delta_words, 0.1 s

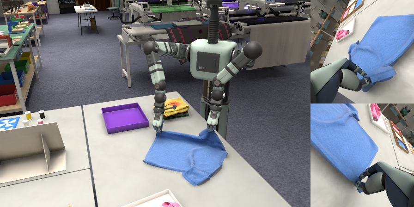R 10 838 1352, 10 96 25, -34 27 -90, 0, tips 14 33 103, 15 45 104, 6 38 53, -8 36 47. L 286 777 1254, 8 97 21, 38 -22 90, 0, tips 14 -31 104, 15 -44 104, 5 -38 53, -8 -36 47. Base. Camera 893, -1 44 90, 100 3 0

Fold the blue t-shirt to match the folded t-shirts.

R left 2 near 5 tipaway 2 tipright 1t501511496i501491496m500500500r500500500 L left 6 near 14 tipaway 1 tipright 1t501488496i501510496m500500500r500500500 B500500500
